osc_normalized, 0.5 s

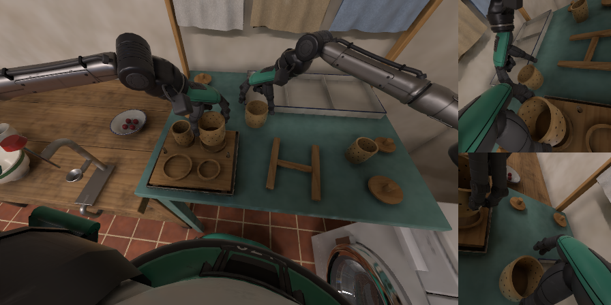R 543 44 72, 0 -1 -100, 37 93 -1, 96, tips 15 -10 124, 24 103 125, 7 103 126, -10 40 66, -21 39 60. L 394 150 107, 0 1 -100, -79 62 0, 68, tips 15 -4 125, 24 -88 125, 6 -87 125, -10 -43 55, -22 -41 51. Base. Head 14 52. Camera 110 19 433, 53 15 -83, 25 -97 -2

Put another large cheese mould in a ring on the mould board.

[0.000, -0.002, -0.143, 0.000, 0.000, 0.000, -1.00, 0.000, 0.000, 0.000, 0.000, 0.000, 0.000, 0.000, 0.000, 0.000, 0.000, 0.000, 0.000, 0.000, 0.000, 0.000, 0.000, 0.001, -0.091, 0.000, 0.000, 0.000, -0.12, 0.000, 0.000, 0.000, 0.000, 0.000, 0.000, 0.000, 0.000, 0.000, 0.000, 0.000, 0.000, 0.000, 0.000, 0.000, 0.000, 0.000, 0.000, 0.000, 0.000]
